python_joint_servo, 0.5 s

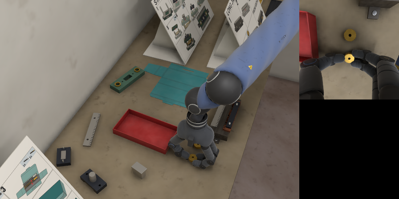R joints 138 20 -101 124 -68 40 -2, 506 42 3, 0 0 -100, -94 -33 0, 15, tips 0 -22 158, 15 16 160, -15 15 160. Torso joints 235. Base. Camera 86 670 987, 50 -52 -69, -73 -69 -1
arm.servo_j([2.414, 0.342, -1.765, 2.160, -1.184, 0.704, -0.032])
arm.gripper.move(0.015)
arm.move_thumb(0.000, -0.022, 0.158)
arm.move_index(0.015, 0.016, 0.160)
arm.move_middle(-0.015, 0.015, 0.160)
torso.move(0.235)
base.move(0.000, 0.000, 0.000)

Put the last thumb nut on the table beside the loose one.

arm.servo_j([2.414, 0.342, -1.765, 2.160, -1.184, 0.703, -0.032])
arm.gripper.move(0.019)
arm.move_thumb(0.000, -0.025, 0.158)
arm.move_index(0.015, 0.018, 0.160)
arm.move_middle(-0.015, 0.017, 0.160)
